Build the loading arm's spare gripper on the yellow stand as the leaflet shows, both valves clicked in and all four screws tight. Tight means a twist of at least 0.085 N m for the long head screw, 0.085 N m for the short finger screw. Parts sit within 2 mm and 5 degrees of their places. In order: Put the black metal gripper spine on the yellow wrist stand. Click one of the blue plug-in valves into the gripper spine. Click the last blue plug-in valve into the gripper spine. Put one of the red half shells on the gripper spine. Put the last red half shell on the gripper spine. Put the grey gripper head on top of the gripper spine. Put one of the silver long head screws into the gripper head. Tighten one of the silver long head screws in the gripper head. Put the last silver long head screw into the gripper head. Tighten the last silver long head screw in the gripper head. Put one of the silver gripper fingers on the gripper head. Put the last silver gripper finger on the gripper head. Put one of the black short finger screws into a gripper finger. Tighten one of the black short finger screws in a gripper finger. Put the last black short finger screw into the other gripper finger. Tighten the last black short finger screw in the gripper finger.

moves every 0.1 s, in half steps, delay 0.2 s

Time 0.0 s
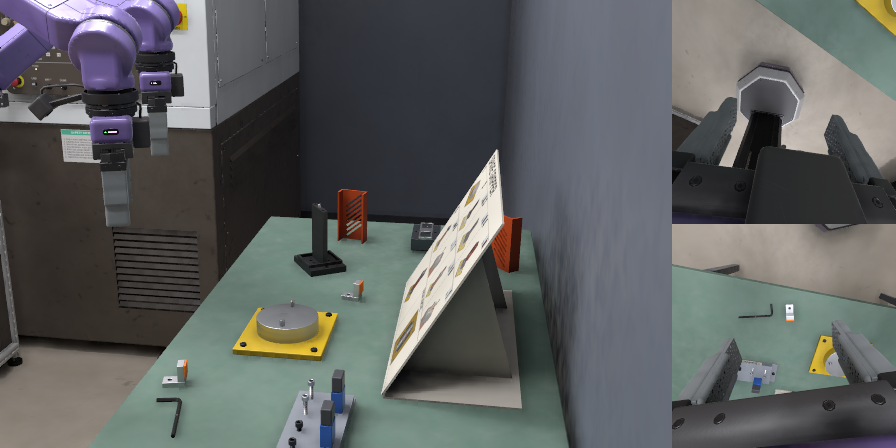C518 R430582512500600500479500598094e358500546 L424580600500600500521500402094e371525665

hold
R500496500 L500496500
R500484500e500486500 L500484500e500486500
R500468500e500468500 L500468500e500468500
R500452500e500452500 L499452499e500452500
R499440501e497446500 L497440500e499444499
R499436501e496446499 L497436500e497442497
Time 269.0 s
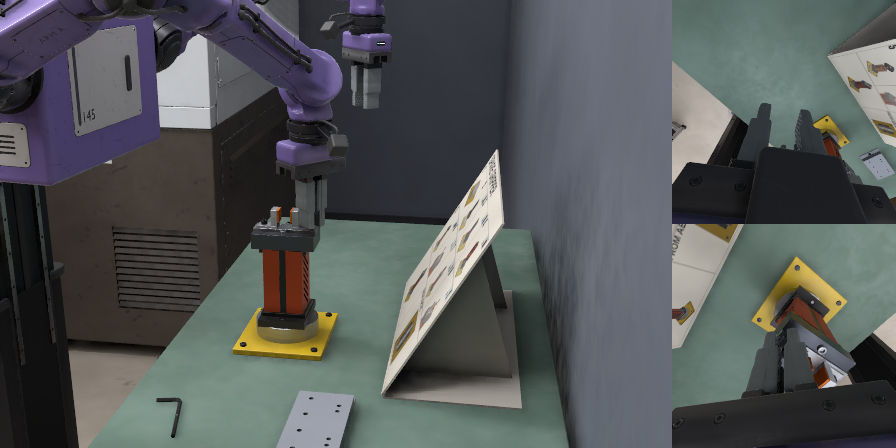C518 R491599553500600500421500439011e441504498 L514568633500600500550500414028e454512692

R500500500499492501500
R502502504499456501500
R505500507500416500500
R505500510500386500500
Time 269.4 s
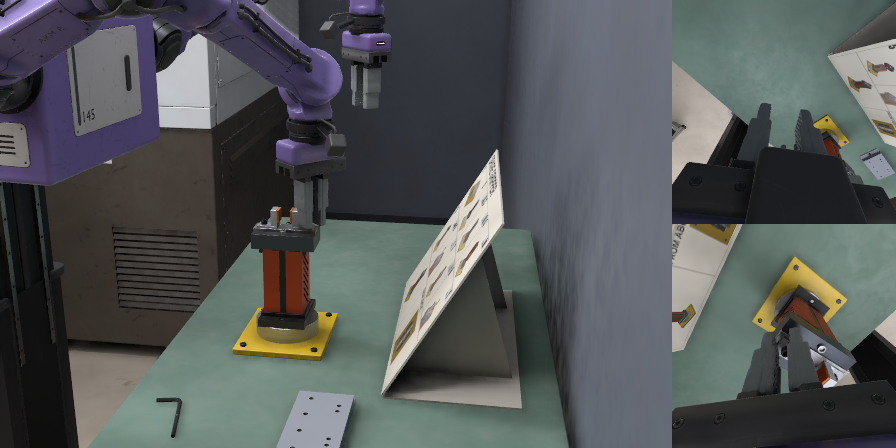C518 R491599552500600500420500439014e441504498 L514568633500600500550500414028e454512692

R505500510500376500500e506510503
R503500511500374500500e504508504
R502500513500372500500e506510503
R499500513500372500500e504508498
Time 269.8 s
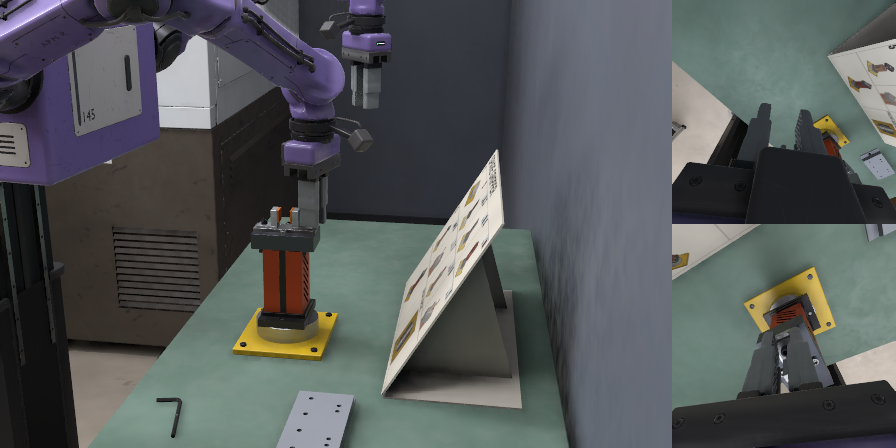C518 R492599554500600500467500406014e442506498 L514568633500600500550500414028e454512692

R496500510500380500500e504508498
R497500506500416500500e501504499
R497500503501458501486
hold
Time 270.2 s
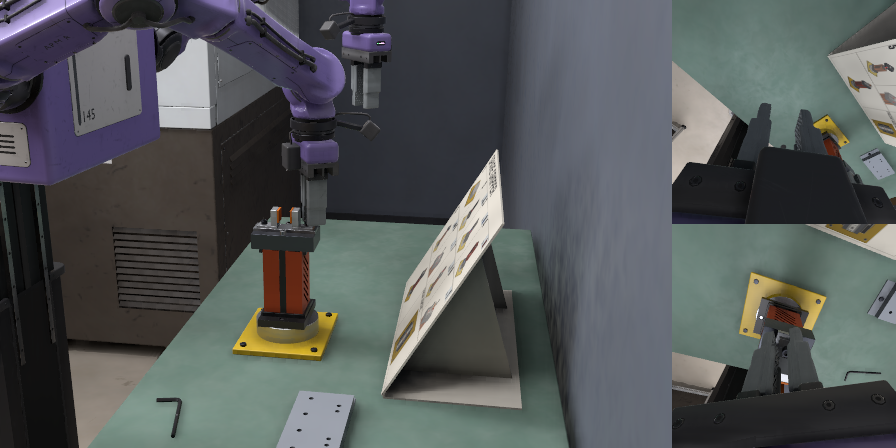C518 R492599556500600499541499409014e443508499 L514568633500600500550500414028e454512692

hold
R500500500500500500500
R500500500501508499500
R501500496501542499500
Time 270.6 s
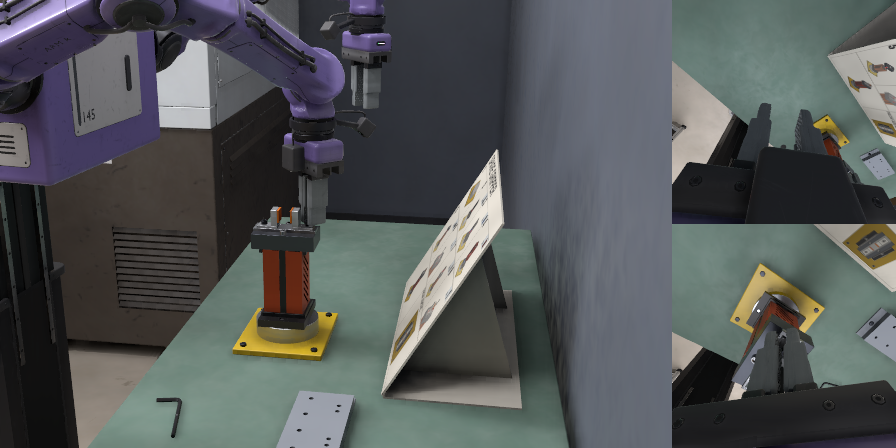C518 R492599556500600500557500418008e443508499 L514568633500600500550500414028e454512692

R502500491500584500500
R502500489500612500500
R501500487500624500500e496488504
R498500487500626500500
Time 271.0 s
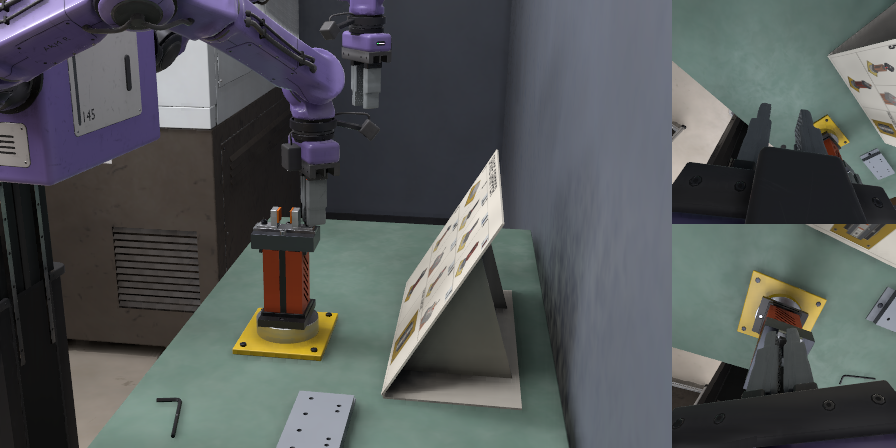C518 R492599556500600500530500405008e443508498 L514568633500600500550500414028e454512692

R497500489499626501500
R494500489499626501500
R492500490499620501500
R494500492500584500500
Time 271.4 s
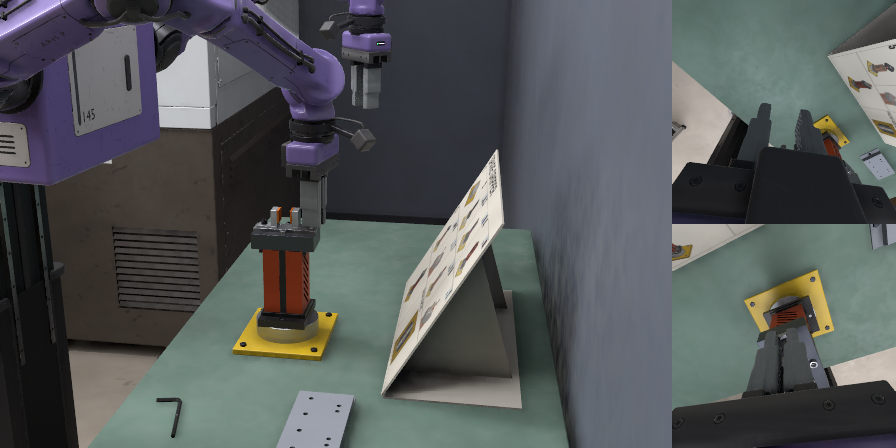C518 R492599554500600500456500410008e442506498 L514568633500600500550500414028e454512692

R496498496500544500510
R499498499499514501505
R500500500499496501500
R503500503500456500500
